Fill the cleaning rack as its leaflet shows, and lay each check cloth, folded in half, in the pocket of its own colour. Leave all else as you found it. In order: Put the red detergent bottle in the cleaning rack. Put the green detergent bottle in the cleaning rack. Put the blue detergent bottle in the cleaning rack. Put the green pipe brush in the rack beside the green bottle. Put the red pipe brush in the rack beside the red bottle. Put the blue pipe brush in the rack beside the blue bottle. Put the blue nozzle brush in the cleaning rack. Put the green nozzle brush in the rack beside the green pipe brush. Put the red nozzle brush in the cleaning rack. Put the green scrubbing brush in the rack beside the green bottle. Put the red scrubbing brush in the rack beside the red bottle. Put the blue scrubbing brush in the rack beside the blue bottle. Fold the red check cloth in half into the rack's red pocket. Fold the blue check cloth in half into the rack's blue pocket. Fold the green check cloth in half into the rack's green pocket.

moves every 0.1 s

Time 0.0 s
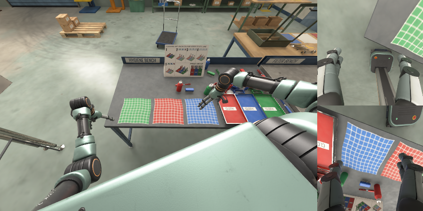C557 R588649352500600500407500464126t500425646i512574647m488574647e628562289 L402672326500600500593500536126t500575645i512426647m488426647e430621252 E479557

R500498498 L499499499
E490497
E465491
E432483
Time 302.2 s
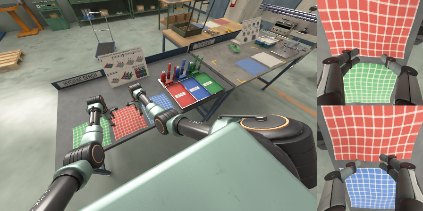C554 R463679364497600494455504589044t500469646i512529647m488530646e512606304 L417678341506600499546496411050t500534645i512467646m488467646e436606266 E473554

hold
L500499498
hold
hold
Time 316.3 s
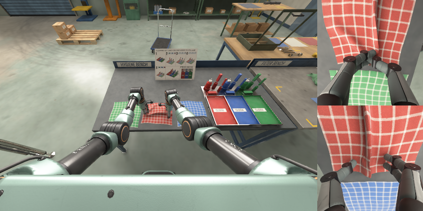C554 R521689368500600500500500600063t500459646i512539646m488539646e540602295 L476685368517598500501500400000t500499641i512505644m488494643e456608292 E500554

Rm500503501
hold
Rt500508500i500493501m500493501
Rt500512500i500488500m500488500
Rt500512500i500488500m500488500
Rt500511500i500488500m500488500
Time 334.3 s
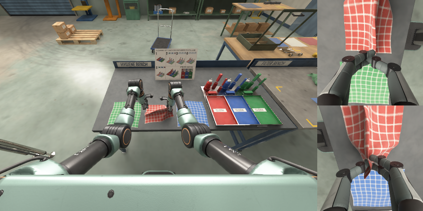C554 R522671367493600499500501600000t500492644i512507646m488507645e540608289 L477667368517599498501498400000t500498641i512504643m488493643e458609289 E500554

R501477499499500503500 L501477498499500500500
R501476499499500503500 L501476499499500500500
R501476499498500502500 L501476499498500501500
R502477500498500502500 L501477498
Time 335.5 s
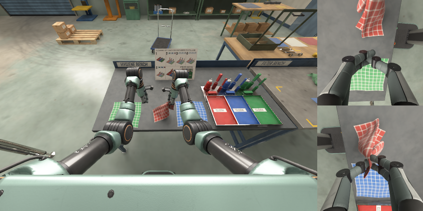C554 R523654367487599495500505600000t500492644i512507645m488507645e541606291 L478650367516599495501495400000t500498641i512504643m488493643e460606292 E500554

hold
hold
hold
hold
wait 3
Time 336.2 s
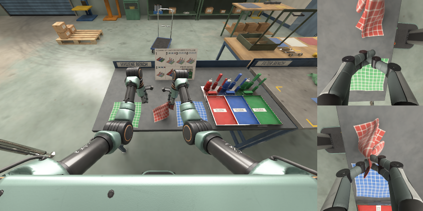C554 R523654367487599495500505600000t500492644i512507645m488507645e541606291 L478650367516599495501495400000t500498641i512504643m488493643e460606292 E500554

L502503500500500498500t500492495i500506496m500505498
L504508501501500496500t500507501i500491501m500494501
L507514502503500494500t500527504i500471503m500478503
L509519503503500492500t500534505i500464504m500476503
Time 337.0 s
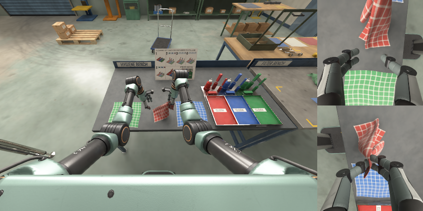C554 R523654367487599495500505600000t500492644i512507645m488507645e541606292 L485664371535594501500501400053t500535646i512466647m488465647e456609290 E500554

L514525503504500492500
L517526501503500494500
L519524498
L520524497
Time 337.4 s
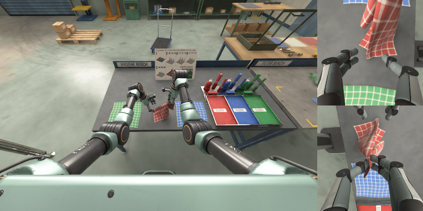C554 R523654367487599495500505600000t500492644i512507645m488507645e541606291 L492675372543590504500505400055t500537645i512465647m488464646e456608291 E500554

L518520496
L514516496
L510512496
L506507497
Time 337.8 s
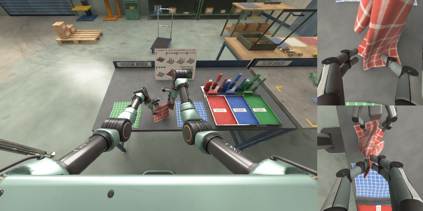C554 R523654367487599495500505600000t500492644i512507645m488507645e541606291 L498683371543590505501505400056t500537645i512465647m488464646e458604294 E500554

L503503497
L501499498
hold
hold
Lt500491500i500509500m500510500
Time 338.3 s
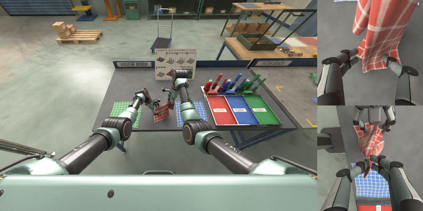C554 R523654367487599495500505600000t500492644i512507645m488507645e541606291 L499684371543590505501505400055t500537645i512465647m488464646e459603295 E500554

Lt500489502i500508502m500507502
Lt500489501i500509501m500508501
Lt500488500i500510500m500509500
Lt500486499i500512499m500511500
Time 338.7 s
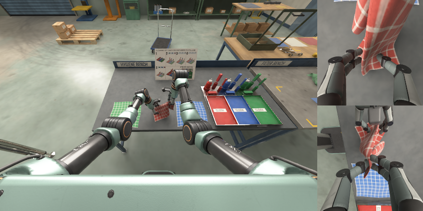C554 R523654367487599495500505600000t500492644i512507645m488507645e541606291 L499684371543590505501505400029t500522646i512476648m488475648e459603295 E500554

Lt500486498i500511498m500511499
Lt500486498i500511498m500511499
Li500511498m500511498
Li500510498m500511498
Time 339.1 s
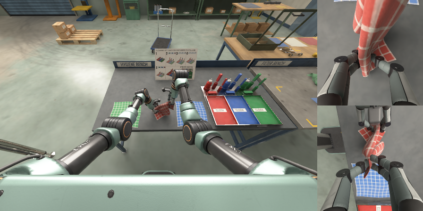C554 R523654367487599495500505600000t500492644i512507645m488507645e541606291 L499684371543590505501505400001t500507645i512490646m488488646e459603294 E500554

Lt500498499i500508498m500509498
hold
hold
hold
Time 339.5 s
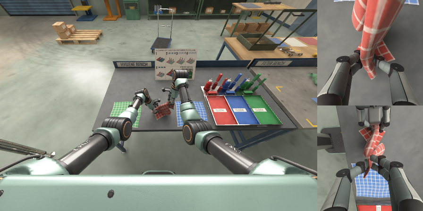C554 R523654367487599495500505600000t500492644i512507645m488507645e541606291 L499684371543590505501505400000t500508645i512493645m488492646e459603294 E500554

Li500503499
hold
hold
hold
hold
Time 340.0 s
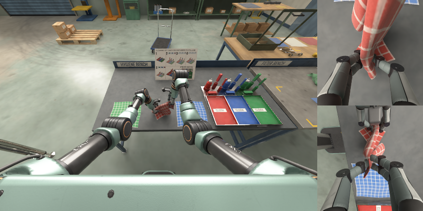C554 R523654367487599495500505600000t500492644i512507645m488507645e541606291 L499684371543590505501505400000t500508645i512493646m488493646e459603295 E500554

hold
hold
L500499498
hold
hold
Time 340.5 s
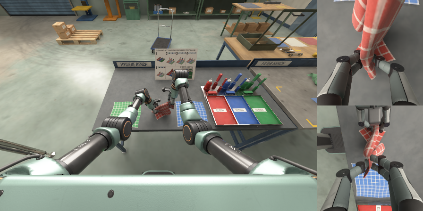C554 R523654367487599495500505600000t500492644i512507646m488507645e541606291 L499684371543590505501505400000t500508645i512493646m488493646e459603295 E500554

hold
L499498498
L497496497500500501500
R499498498500500501500 L494494497499500502500
R498498497 L491492496499500504500
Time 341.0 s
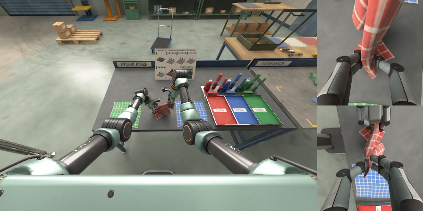C554 R523653367486599495500505600000t500492644i512507645m488507645e541606291 L497683371541591504500504400000t500508645i512493646m488493646e459604294 E500554

R498499498500500501500 L487490496499500505500
R497499498500500502500 L486489496499500505500
R496499499 L485487497499500505500
R496499499500500502500 L486486496498500506500
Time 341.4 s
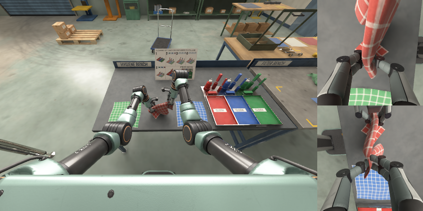C554 R521654367484599495500505600000t500492644i512507645m488507645e541606291 L491679370534594503500503400000t500508645i512493645m488493646e458607291 E500554

R496499499501500502500i500498499 L486486497498500506500
R497499499501500502500 L487486497498500506500
R497499498500500502500 L488486496498500506500
R497498498500500502500 L489485496499500506500
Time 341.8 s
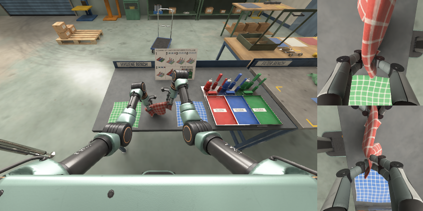C554 R520654367481598495499505600000t500492644i512507645m488507645e541606291 L485673369526597500500500400000t500508645i512493645m488493646e459608290 E500554

R497499498500500502500 L489484497499500506500
R496499499500500502500 L490484497498500506500
R496499499500500502500 L490483497498500506500
R497499499500500502500 L491484497499500505500
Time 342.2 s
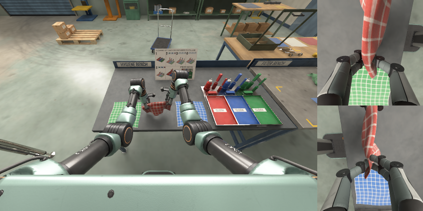C554 R518654367478597495499505600000t500492644i512507645m488507645e541606291 L481667368517598498501498400000t500508645i512493645m488493646e460608290 E500554

R497499498 L492484497499500505500
R497499498500501502500 L492483497498500506500
R496499499 L493483497498500506500
R497499499500500502500 L494485497498500505500
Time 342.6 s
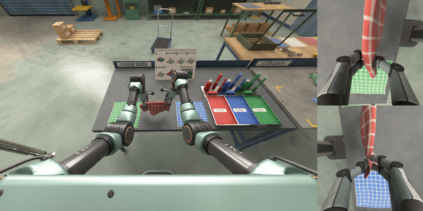C554 R516654367476597495500505600000t500492644i512507645m488507645e541606291 L477660367510599496501496400000t500508645i512493645m488493646e461607290 E500554

R497498499 L495487498499500504500
R498499499500500501500 L497489498499500503500
L498492498499500503500
R500499498
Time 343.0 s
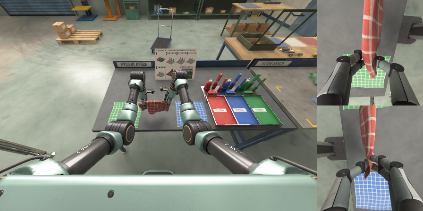C554 R516654367474597495500505600000t500492644i512507645m488507645e541606291 L476656367505600494501494400000t500508645i512493645m488493646e462606291 E500554

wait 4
R500499499
hold
R500499499
hold
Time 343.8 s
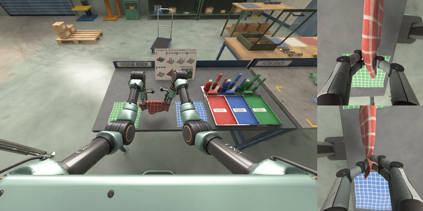C554 R516654367474597495500505600000t500492644i512507645m488507645e541606291 L476657367505600494501494400000t500508645i512493645m488493646e462606291 E500554

R500499499
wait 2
B502501495
B505504487
B510507478
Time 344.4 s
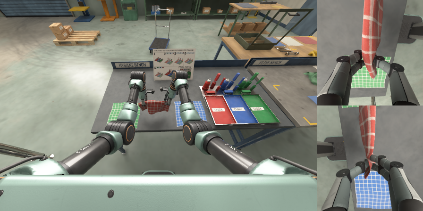C554 R516654368474597495500505600000t500492644i512507645m488507645e541606292 L476656367505600494501494400000t500508645i512493645m488493646e462606292 E500554

B514510470
B518512461
B521515453
B524517445
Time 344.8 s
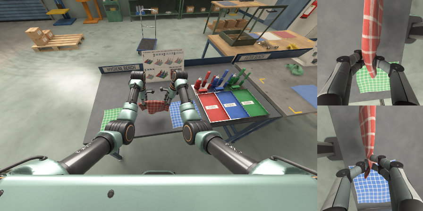C554 R516654368474597495500505600000t500492644i512507645m488507645e541606291 L476657367505600494501494400000t500508645i512493645m488493646e461606290 E500554

B527518439
R500499498 B530519432
B533521427
B534522423
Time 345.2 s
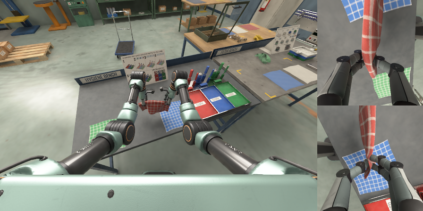C554 R516654368474597495500505600000t500492644i512507645m488507645e541606291 L476657367505600494501494400000t500508645i512493645m488493646e461606289 E500554

B536524419
B538524417
B538524417
B538524416
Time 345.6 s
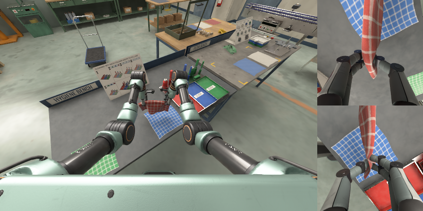C554 R516654367474597495500505600000t500492644i512507645m488507645e541606291 L476657367505600494501494400000t500508645i512493645m488493646e462606288 E500554

B536523418
B536523420
B535523422
B533521427
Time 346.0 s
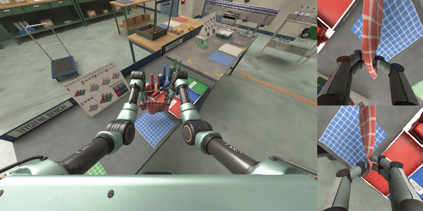C554 R516654367474597495500505600000t500492644i512506645m488507645e541606291 L476657367505600494501494400000t500508645i512493645m488493646e461606288 E500554

B531520431
B527518439
B524517445
B522515451
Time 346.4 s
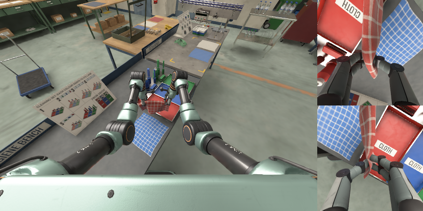C554 R516654367474597495500505600000t500492644i512506645m488507645e541606290 L476657367505600494501494400000t500508645i512493645m488493646e462606289 E500554

B518512459
B514509468
B509507478
B506505486
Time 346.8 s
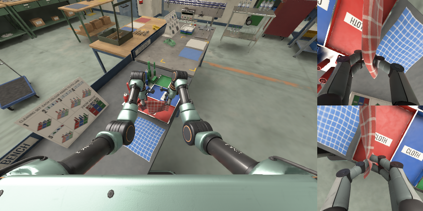C554 R516654367474597495500505600000t500492644i512506645m488507645e541606290 L476657366505600494501494400000t500508645i512493645m488493646e462606290 E500554

hold
hold
hold
hold
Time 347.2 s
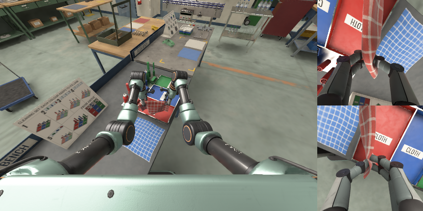C554 R516654367474597495500505600000t500492644i512506645m488507645e541606291 L476657367505600494501494400000t500508645i512493645m488493646e462606291 E500554

hold
hold
hold
hold
hold
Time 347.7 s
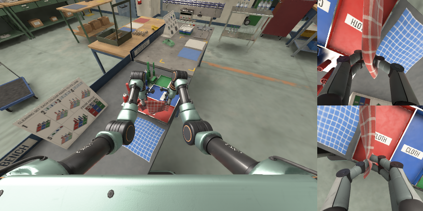C554 R516654367474597495500505600000t500492644i512506645m488507645e541606291 L476657367505600494501494400000t500508645i512493645m488493646e462606291 E500554

E500497
E500492
E500491
hold
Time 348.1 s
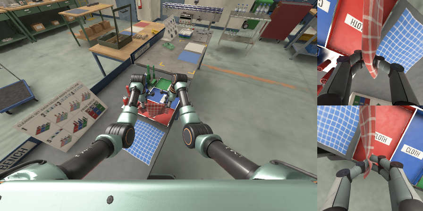C553 R516654367474597495500505600000t500492644i512506645m488507645e541607291 L476657367505600494501494400000t500508645i512493645m488493646e462606291 E500552

hold
hold
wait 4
R500499500500501500500 L501499501501501500500
R501499501501502499500 L502499504503502499500
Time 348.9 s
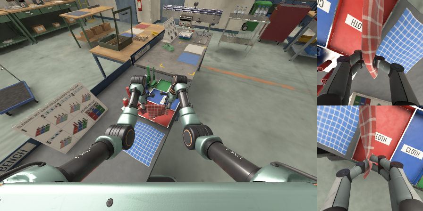C552 R516654367474597495501505600000t500492644i512506645m488507645e541607291 L476657367505600495500495400000t500508645i512493645m488493646e462606291 E500552

R502499503501503499500 L503499508505504499500
R502500504501504499500 L503500510505504499500
R502500505501505499500 L503500511506505499500
R503500506502506498500 L503500513507505498500
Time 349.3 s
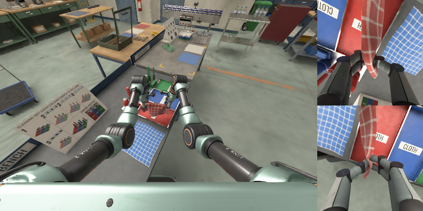C552 R517655370476597498507503600000t500492644i512506645m488507645e542606291 L477658372507600503493503400000t500508645i512493645m488493646e462606292 E500552

R503499506502506498500 L504500513507506498500
R502499505502505498500 L504499513507506499500
R502500506502505498500 L504499513507505499500
R502500506502506499500 L504500513507505498500
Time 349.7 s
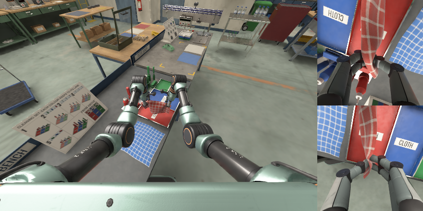C552 R518655373479598503515500599000t500492644i512506645m488507645e541605292 L479658379510599512486513402000t500508645i512493645m488493646e462605293 E500552

R503500506501506499500 L504500513507506498500
R503500506501506498500 L504500513507506498500
R503500506502506498500 L504500513507505498500
R502500505502505498500 L503500513508505499500
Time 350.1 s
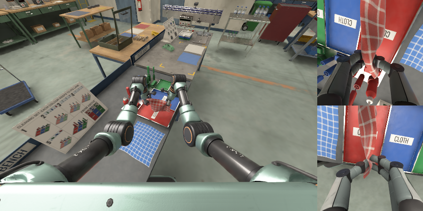C552 R519656376482598507524498597000t500492644i512506645m488507645e542604293 L481659385514597521478523405000t500508645i512493645m488493646e461604294 E500552

R502500505502505499500 L503500512508506499500
R502499506502506499500 L504500512507506498500
R503499506502506498500 L504500513507505498500
R502499506501505498500 L503500513507505499500
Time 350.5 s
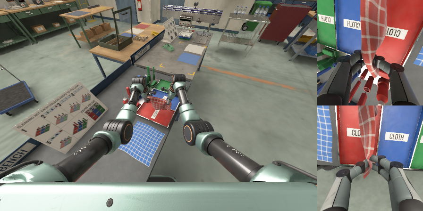C552 R520656379484598510531496595000t500492644i512506645m488507645e542603294 L483659391517594528472532410000t500508645i512493645m488493646e460603295 E500552

R502500506501505498500 L504500513507505498500
R503500505502506498500 L504499513507505498500
R503500505502506499500 L504500512507506498500
R502501505502505499500 L504501511507506499500
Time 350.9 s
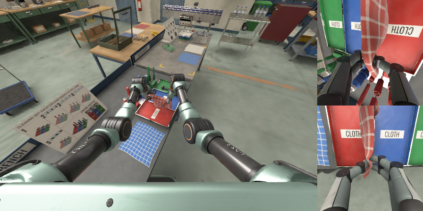C552 R521657382488598513539493592000t500492644i512506645m488507645e542602295 L485660398523590537465543417000t500508645i512493645m488493646e459600297 E500552

R502503505502504498500 L503503510508504498500
R502506504501503497500 L502505508508502498500
R502508503501502496500 L502509504508501497500
R501511503501501496500 L502511503508500497500
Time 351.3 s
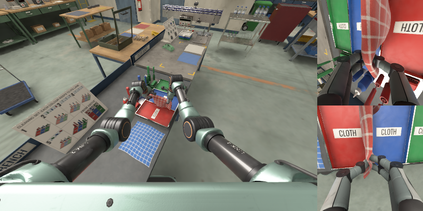C552 R522660384492599515543490590000t500492644i512506645m488507645e541600297 L486662401526586545464552422000t500508645i512493645m488493646e458601297 E500552

R501512501501500496500 L501512500509500497500
R500512499501500496500 L500512498508500497500
R498513495 L498512495503500499500
R496513491500500500500 L496511492498500500500
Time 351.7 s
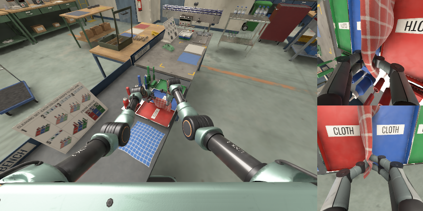C552 R521666384497599516542487590000t500492644i512506645m488507645e540598298 L486669401529581552465559427000t500508645i512493645m488493646e457605293 E500552

R495514487499500501500 L495512488495500502500
R494513485498500502500 L494512486494501502500
R494513483497500503500 L494512485494501502500
R494514483497500504500 L494512485494500502500
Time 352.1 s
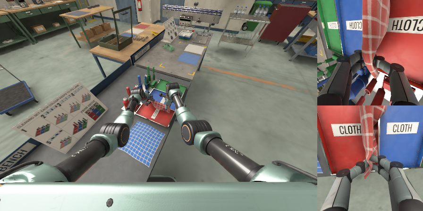C552 R519672379494599512543492590000t500492644i512506645m488507645e540602294 L483675396527585544463552423000t500508645i512493645m488493646e456606293 E500552

R494514484496500504500 L494512485494500502500
R494513484496500504500 L493511485494501502500
R494512485496500504500 L493511485495501502500
R493513484495500504500 L493510485495500502500
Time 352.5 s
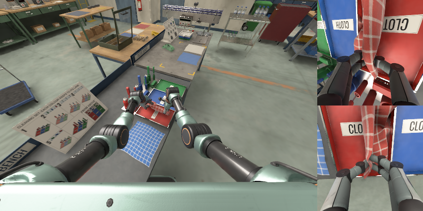C552 R516679372488599506543500590000t500492645i512506645m488507645e540605292 L480680390525589537461544419000t500508645i512493645m488493646e455607292 E500552

R494512484494500503500 L493509484495500502500
R494511483494500503500 L493509485495500502500
R494509485495500503500 L494507486495500502500
R495508487495500503500 L495506488496500502500
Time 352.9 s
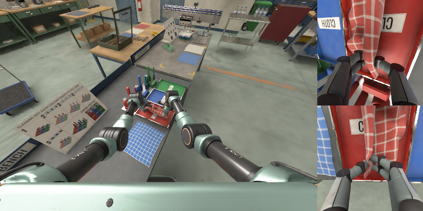C552 R513684366483599498543509590000t500492645i512506645m488507645e540605292 L477684384522593530460537416000t500508645i512493645m488493646e455609290 E500552

R496506490 L497504491497500502500
R498503493498500501500 L498502493498500501500
R498501495
hold
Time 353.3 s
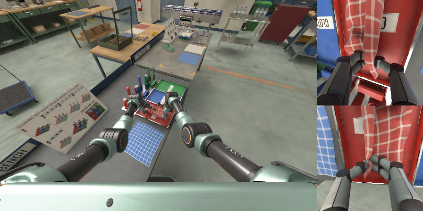C552 R512686364482598495543512590000t500492645i512506645m488507645e540605293 L477686382521594528460534415000t500508645i512493645m488493646e455610289 E500552

hold
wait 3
R501498497
hold
hold
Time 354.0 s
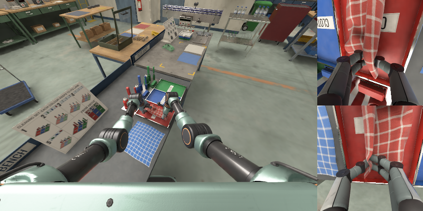C552 R512686364482598495542512590000t500492645i512506645m488507645e540605292 L477686382521594528460535415000t500508645i512493645m488493646e455610289 E500552

hold
Rt500493501i500507501m500507501 L500498499498500501500t500507501i500493501m500493501
R501498498t500482501i500518501m500517501 L500497498497500502500t500517501i500483501m500483501
R501497497500500501500t500474500i500527501m500525501 L500496498496500503500t500526500i500474501m500473500
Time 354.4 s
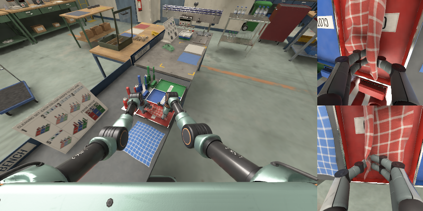C552 R512685364482598495542512590010t500485645i512513646m488513646e540605292 L477685383520594526459532414011t500515645i512487646m488487646e455609291 E500552

R501497496t500480500m500521501 L499497497494500504500m500479500
R501496495499500502500i500512500m500512500 L498496497493499504500t500511500i500488500m500488500
R500496493498500503500 L497496494493499504500
R498497491496501504500t500499500 L496495491494500505500
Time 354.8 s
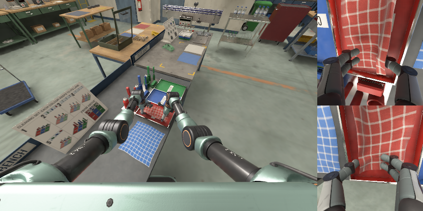C552 R512684362479598494542515590050t500466645i512533647m488532647e541607290 L476685381514598517459522412050t500534645i512467647m488467647e456603296 E500552

R496496490494501505500 L495495488495500504500
R496494489493500506500 L494494487496500503500
R496493489494500505500 L495494487497500503500
R498495492496500503500 L497496491498500502500
